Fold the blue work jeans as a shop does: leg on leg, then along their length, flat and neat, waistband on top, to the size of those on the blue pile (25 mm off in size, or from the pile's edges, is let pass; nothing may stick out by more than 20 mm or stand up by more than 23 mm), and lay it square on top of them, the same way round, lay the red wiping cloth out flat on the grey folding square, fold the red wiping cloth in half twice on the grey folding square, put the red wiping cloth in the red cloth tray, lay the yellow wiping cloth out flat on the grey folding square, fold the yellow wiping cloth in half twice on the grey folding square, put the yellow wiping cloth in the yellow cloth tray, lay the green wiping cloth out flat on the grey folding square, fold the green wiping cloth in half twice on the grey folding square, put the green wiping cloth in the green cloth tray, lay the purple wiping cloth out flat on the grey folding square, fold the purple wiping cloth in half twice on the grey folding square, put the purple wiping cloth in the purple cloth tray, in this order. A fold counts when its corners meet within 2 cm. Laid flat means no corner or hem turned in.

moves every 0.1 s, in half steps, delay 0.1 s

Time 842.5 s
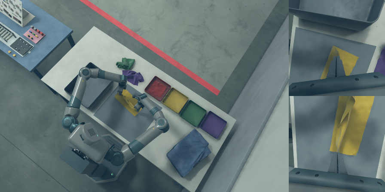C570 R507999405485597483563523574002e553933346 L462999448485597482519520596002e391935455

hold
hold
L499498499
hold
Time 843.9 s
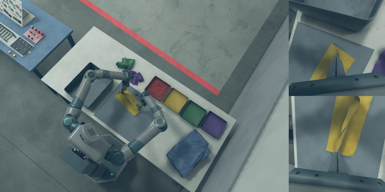C570 R510999409478595477562532571002e551941349 L466999454478595476506526597002e402942453

R509522511493500507500 L515524519496488510500
R508522510493500507500 L514522518496490510500
R506518508495500506500 L511520515498492509500
R505512507 L508514510
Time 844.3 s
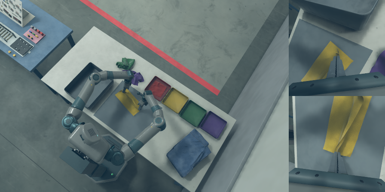C570 R511999411474592473561538570002e549945352 L469999458474592472498529596002e410947449

R503506503496500502500 L503508506500496503500
hold
hold
hold
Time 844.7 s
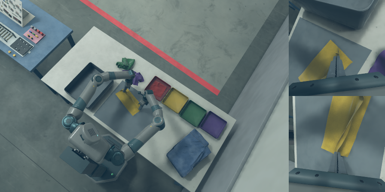C570 R512999412472591471560541569002e547948354 L470999459473592470495529595002e414950448

hold
R503500500503500497514 L499498501501500499514
R503500503507500495517 L499498504505502494517
R506498505512500490500 L498498509509504490500
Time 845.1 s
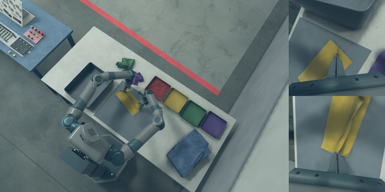C570 R512999412472591471560541569016e547948354 L470999459473592471495529596011e414950448

R508498510516500485510 L498498511515506484510
R509498511520500481500 L498500514520506481500
R510498512522500479510 L498498517522506476509
R512498514525500479500e507466493 L499498516522506476500e447470519
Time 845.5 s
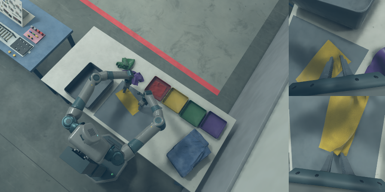C570 R513999413478595477563531571029e549945352 L470999461478595477499523597029e409947450

R512496514523500481509 L498498514520506478510
R510498512519500485500 L499498513518506481500
R508496510514500488500 L498500509512504487500
L499500504508502491500
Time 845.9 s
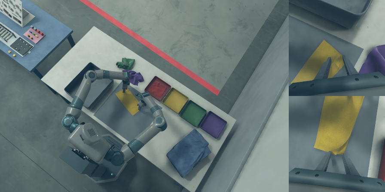C570 R515999415489599489565515574048e550939350 L470999464489599489504512599048e400942453

R503498503504500496500
L499498499
hold
hold
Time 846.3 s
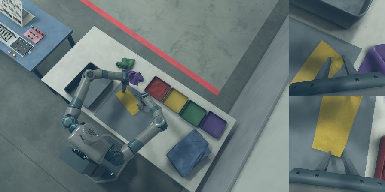C570 R516999416492599492566511574048e550938350 L470999465493599492505508600048e397941454

R498490496 L504490496503502497494
R498482496 L512482490507504493488e501480499
R497472494 L522476482511508488500e518438492
R497466494501500499500 L520474481512508487479e533400482
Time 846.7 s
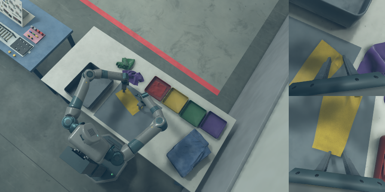C570 R516999416492599492566511574048e551938350 L471999464495600494507506600048e397940454

R497464494503502497500 L515480484509508490500e536408479
R500464494505504494500 L504490487505506494492
R500466494507508493500 L498498485503506497500
R501466496509510490500 L495502485501506499491
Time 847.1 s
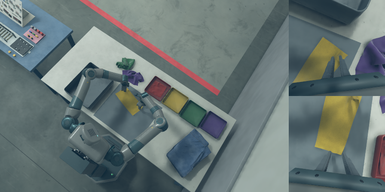C570 R516999415494600494567508574048e551934349 L473999462500600499511501599019e401926451

R500472494511510491500 L495504485500506500500
R500476494510508492500 L497504486
hold
R500492497503502497500
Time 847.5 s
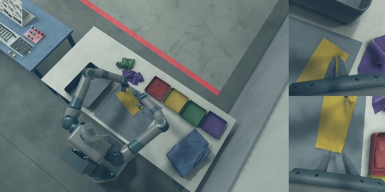C570 R516999415499600500571501571048e552929346 L473999460500600499514500599010e401925451

hold
hold
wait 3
L497498497
hold
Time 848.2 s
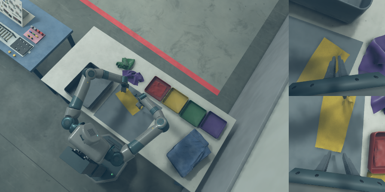C570 R516999415500600500571500570048e552928346 L473999459500600499514501599010e401925451

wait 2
L499504499
L499512499
L499524499
L499532499
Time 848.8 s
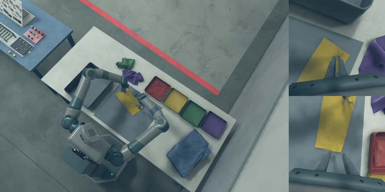C570 R516999415500600500571500570048e552928346 L473999459500600499514501599010e401926451

L499532499
L499526499501500499508
hold
L497506500501500499507
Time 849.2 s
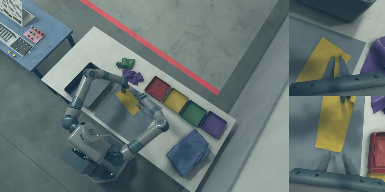C570 R516999415500600500571500570048e552928346 L473999460500600499514501599018e402929451

L499504504
L499504507500502500508
L499504510
L501502511499500501507
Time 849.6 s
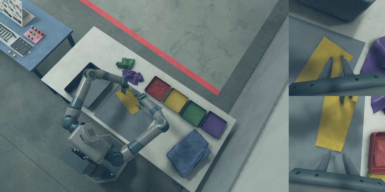C570 R516999415500600500571500570048e552928346 L473999460501600500515500599033e402930452

L501502514
L501502514499500501508
L501502517500500500500
L501502517500500500508
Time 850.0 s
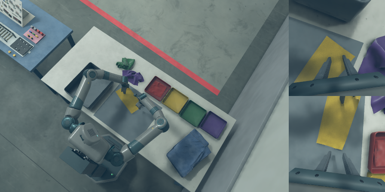C570 R516999415500600500571500570048e552928346 L473999463500600500514500599048e402931452

L502502515
L501502514500500500507
L501502511
L500502508500500500508
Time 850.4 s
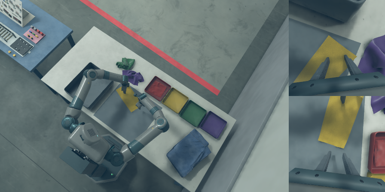C570 R516999415500600500571500570048e552928346 L474999465500600500514500599063e402932452

L499502507
L499502504
hold
L500500500
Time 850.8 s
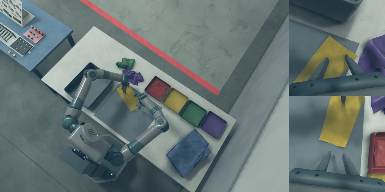C570 R516999415500600500571500570048e552928346 L474999467500600500514500599070e402932452

L499496499
L499492499
L497486497
L498476496500504500500e501488499
L498456493500508500500
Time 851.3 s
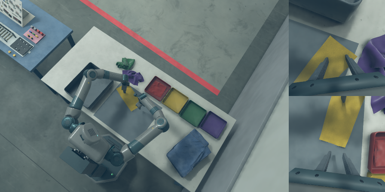C570 R516999415500600500571500570048e552928346 L474999467500600500514500599071e402932452

L500438492500512500500
L500432492500512500500
R499498499 L498438493500512500500
L498458496
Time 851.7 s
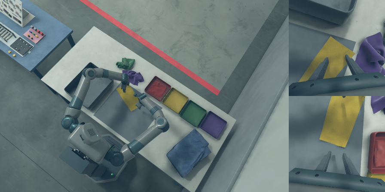C570 R516999415500600500571500570048e552928346 L474999466500600500520500598071e401927452

hold
hold
hold
hold
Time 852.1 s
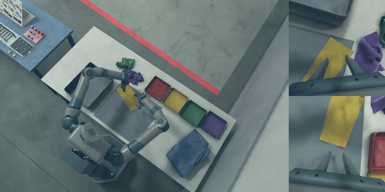C570 R516999415500600500571500570048e552928346 L474999466500600500523500597071e399924452

R499498499 L497496497500504500494
R497498500 L498498496501508501489
R493498502 L497498494504514501500e508496497
R487500505 L498500493507520501494
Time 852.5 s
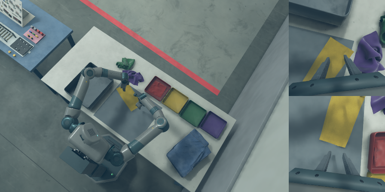C570 R516999415500600500571500570048e552928346 L474999466500600500525500597060e399924452

R483500506 L497498492510526501500
R479502508 L495498487510532501495e500502500
R476502508 L492500488513538501500
R474502511 L492500485514542502494e490512505
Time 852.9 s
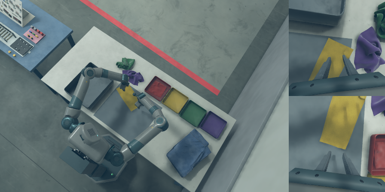C570 R514999416500600500571500570048e551928348 L473999464500600505538495592049e400922451

R474502511 L494500486516546501500e483524509
R472502513 L497498486517548502495e483526509
R474504511 L497500486517548502500
R474504511 L498498487517548502494e489516506
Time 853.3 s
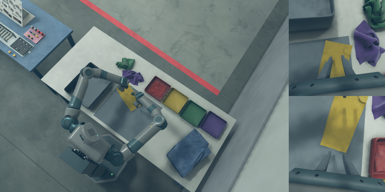C570 R510999418500600500571500570048e549929351 L473999462501599513560488579038e397924452

R475506510 L497500486516546504500
R478506510 L497500486514546502496
R481508509 L497500486514544505500e493514505
R482506508 L495500487513542506497e493522505
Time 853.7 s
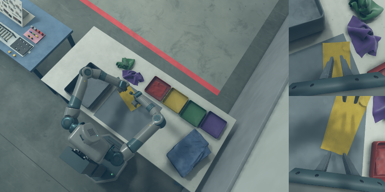C570 R506999420500600500571500570048e546930354 L472999461505598521578483561028e395925453

R483506506e485506516 L495500490516540509500
R483506506 L495502490515542511496
R485504508 L495500490516544512500
R485506508 L497502489518544513497
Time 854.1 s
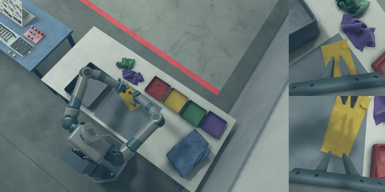C570 R504999422500600500571500570048e544930356 L472999459506596528590483540021e394926453

R483508506 L495504490518546513500
R482508508 L495506487518546513496e515508498
R483508506 L495506487516546515500
R485508508 L495508487516544515497e507522501
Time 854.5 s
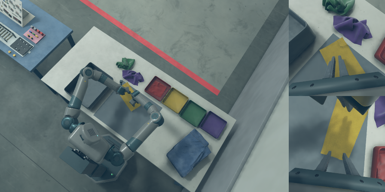C570 R501999423500600500571500570048e542931358 L471999458507593535598487515014e396925453

R486508506 L495508490518542513500
R487510505 L495510490516540512500
R489508506 L497510492515536511500e503522503
R490510505 L498510490512532511496e497532506
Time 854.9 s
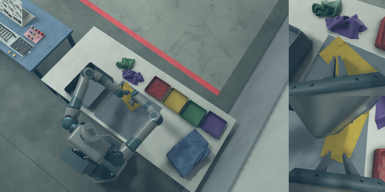C570 R499999425500600500571500570048e541933360 L470999456509591541599494492011e397928453

R492510503 L500512492509526508500
R494512500 L498514493507520507495
R496514499 L500514494
R499514499 L498516496503508503500
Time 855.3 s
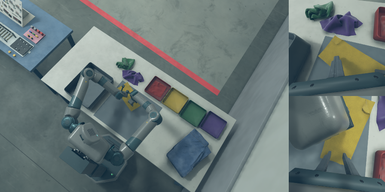C570 R498999425500600500571500570048e540934361 L470999456511589545598499478000e397931453

R499518499 L498518496
R500522500 L499522499
R499526499 L499524499
R499528499 L499524499
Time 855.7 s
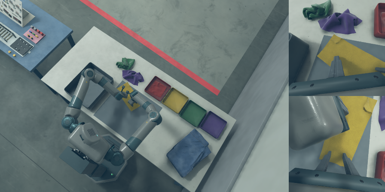C570 R498999426500600500571500570048e539936362 L470999455511589545597500475000e397934453

R500522497 L498520496
R500514494 L500514494501502499500
R499506486501504499500 L502508489501504499500
R496506475500508500500e505496494 L505504480500508500500
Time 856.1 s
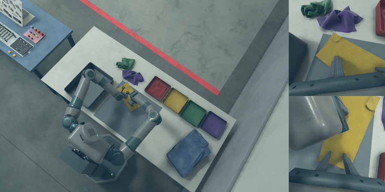C570 R498999426500600500571500570048e539939362 L470999455512588545597500475000e398937454

R492504458500514500500 L509504470500514500500
R492504444500518500500 L512504460499518501500e515502495
R490502431500522500500 L516504453499522501500
R491502424500524500500 L517504448499524501500
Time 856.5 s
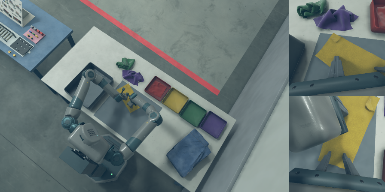C570 R496999420500600501576500565048e540937361 L471999451515588545595500468000e399937453

R492502422500526500500 L517504445500526500500
R491502424499526501500 L516504444500526500500
R488504427499526501500 L517504445500524500500e517502496
R487506431497524500500 L516504447499524501500
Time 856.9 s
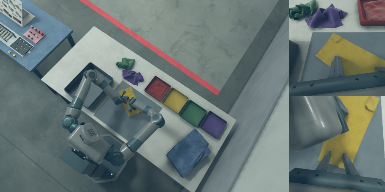C570 R495999409500600501584500554048e545934356 L474999443521588543590500456000e401937453

R487504431499524499500 L517504445499524501500
R487504428499524499500 L517504443497526500500
R487504426500526500500e518496481 L519504441497526500500e521502492
R487504426500526500500 L519504441499526499500
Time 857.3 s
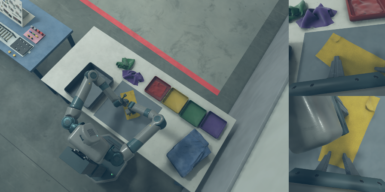C570 R493999399500600501590500543048e547933353 L477999435526588539583500445000e404937452

R487502431500524500500 L520504445500524500500
R489502441499522501500 L519504450500522500500
R492502452497518500500 L514506458499518501500
R494502465497514500500 L510506468499512501500
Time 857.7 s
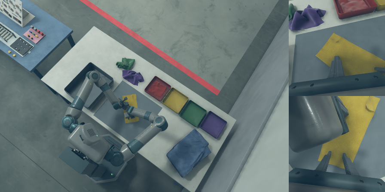C570 R491999389500600501595500531048e550932350 L480999427531588536576500435000e407937450

R495502476 L505506480499508501500
R497502486500504500500
hold
hold
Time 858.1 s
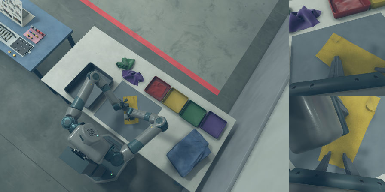C570 R490999386500600501596500527048e551932348 L481999425532588535573501432000e409937450

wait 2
R503500494
R504496493
R508490491
R512482490
